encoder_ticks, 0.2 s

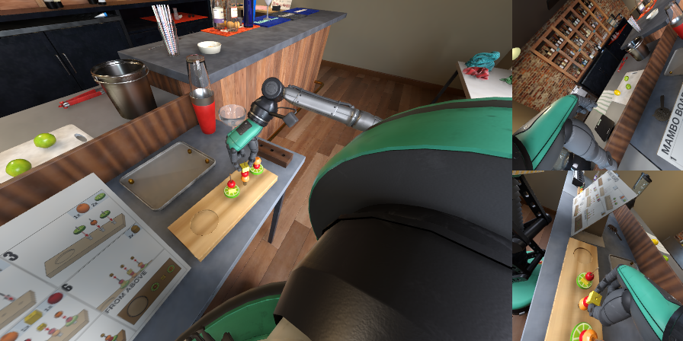R joints 9 72 -7 111 104 -77 -54, 374 -295 111, -8 0 -100, 26 97 -2, 9, tips 15 29 124, 15 62 126, 6 45 65, -10 42 58, -22 41 53. L joints 84 121 -39 123 115 -67 -7, 320 422 454, 35 10 -93, -91 28 -31, 96, tips 15 12 123, 21 -106 124, 4 -106 125, -13 -107 122, -28 -104 102. Torso joints 332. Base. Head -43 46. Camera 79 -55 508, 48 -47 -74, -68 -73 3
2148,2862,1966,3308,3228,1170,1439,9,15,29,124,15,62,126,6,45,65,-10,42,58,-22,41,53,2999,3427,1606,3443,3356,1290,1969,96,15,12,123,21,-106,124,4,-106,125,-13,-107,122,-28,-104,102,332,0,0,2048,1561,2568

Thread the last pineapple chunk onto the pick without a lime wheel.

2144,2857,1961,3305,3222,1175,1433,0,16,36,123,16,55,123,6,45,65,-10,43,58,-21,41,53,2999,3427,1606,3443,3356,1290,1969,96,15,12,123,21,-106,124,4,-106,125,-13,-107,122,-28,-104,102,332,0,0,2048,1562,2568
